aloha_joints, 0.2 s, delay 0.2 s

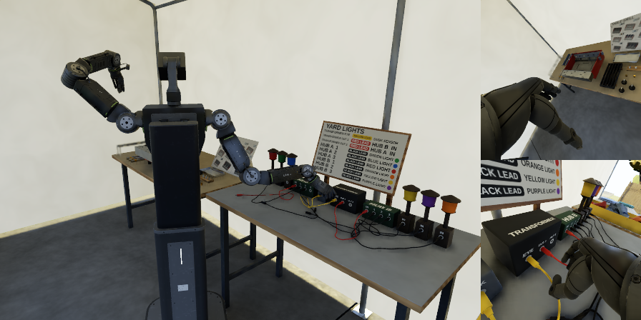R joints -13 21 86 76 -4 -55 65, 22 -771 902, 30 -32 -90, -71 -70 1, 15, tips 14 20 91, 14 59 91, 5 37 62, -8 34 56, -18 33 50. L joints -8 131 35 97 116 -70 30, 479 305 1435, 0 0 -100, -100 0 0, 81, tips 13 10 103, 18 -89 104, 3 -90 105, -11 -90 102, -24 -88 86. Torso joints 861. Base. Camera -1462 -54 1570, 95 -16 -28, -16 -99 0
[-0.148, 2.283, 0.602, 1.697, 2.032, -1.222, 0.515, 1.00, 0.013, 0.010, 0.103, 0.018, -0.089, 0.104, 0.003, -0.090, 0.105, -0.011, -0.090, 0.102, -0.024, -0.088, 0.086, -0.224, 0.362, 1.504, 1.335, -0.065, -0.953, 1.127, 0.19, 0.014, 0.020, 0.091, 0.014, 0.059, 0.091, 0.005, 0.037, 0.062, -0.008, 0.034, 0.056, -0.018, 0.033, 0.050, 0.861, 0.000, 0.000, 0.000]

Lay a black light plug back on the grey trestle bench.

[-0.148, 2.282, 0.602, 1.697, 2.032, -1.222, 0.515, 1.00, 0.013, 0.010, 0.103, 0.018, -0.089, 0.104, 0.003, -0.090, 0.105, -0.011, -0.090, 0.102, -0.024, -0.088, 0.086, -0.428, 0.289, 1.504, 1.405, 0.390, -0.872, 0.793, 0.19, 0.014, 0.020, 0.091, 0.014, 0.059, 0.091, 0.005, 0.037, 0.062, -0.008, 0.034, 0.056, -0.017, 0.033, 0.050, 0.861, 0.000, 0.000, 0.000]
